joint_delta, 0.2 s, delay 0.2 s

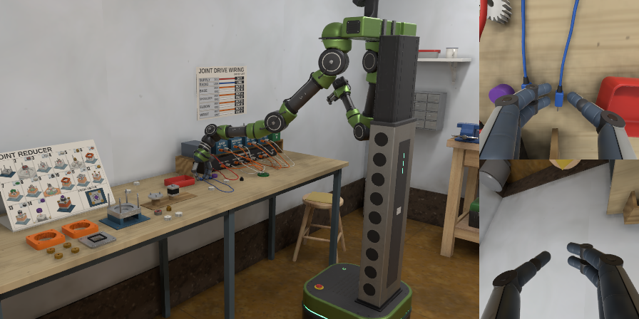R joints 23 3 138 -46 -80 -97, 492 -494 1170, 69 -41 -59, 34 91 -23, 25, tips 0 -21 145, 12 20 146, -12 20 146. L joints 20 37 47 -37 -65 -106, 656 494 839, 5 -1 -100, 13 99 0, 24, tips 0 21 145, 12 -20 146, -12 -20 146. Torso joints 678. Base. Camera -904 1922 1443, 65 -72 -24, -74 -67 0

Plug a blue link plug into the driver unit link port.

R499501499499500500499t500500500i500500500m500500500 L500504485496510508500t500500500i500500500m500500500 B500500500
